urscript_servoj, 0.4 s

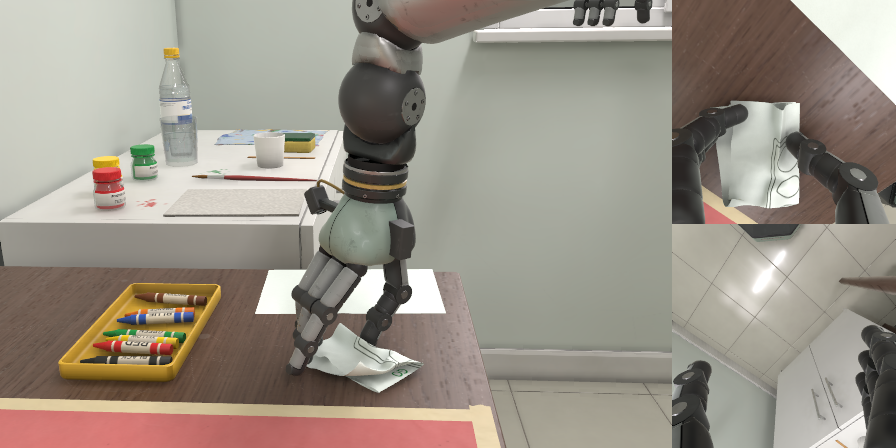R joints 132 -8 -122 69 -72 52 73, 557 51 1076, 0 0 -100, 0 100 0, 126, tips 0 -75 145, 23 74 147, 0 74 147, -23 74 147. L joints 92 76 -109 68 -68 6 168, 477 654 779, 9 3 -100, -11 -99 -4, 59, tips 0 11 145, 23 -39 147, 0 -66 147, -23 -90 139. Torso joints 655. Camera 13 1084 1088, 73 -62 -29, -65 -76 -1
servoj([2.3099, -0.1390, -2.1230, 1.1995, -1.2510, 0.9122, 1.2751]) # right
rq_move(0) # right
set_thumb([0.000, -0.075, 0.145]) # right
set_index([0.023, 0.074, 0.147]) # right
set_middle([0.000, 0.074, 0.147]) # right
set_ring([-0.023, 0.074, 0.147]) # right
servoj([1.6052, 1.3231, -1.9100, 1.1935, -1.1927, 0.1004, 2.9256]) # left
rq_move(136) # left
set_thumb([0.000, 0.011, 0.145]) # left
set_index([0.023, -0.039, 0.147]) # left
set_middle([0.000, -0.066, 0.147]) # left
set_ring([-0.023, -0.090, 0.139]) # left
set_torso([0.655])

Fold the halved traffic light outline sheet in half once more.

servoj([2.3112, -0.1355, -2.1209, 1.2034, -1.2514, 0.9104, 1.2759]) # right
servoj([1.6012, 1.3246, -1.9118, 1.1995, -1.1862, 0.0935, 2.9295]) # left
rq_move(121) # left
set_thumb([0.000, 0.016, 0.144]) # left
set_middle([0.000, -0.066, 0.146]) # left
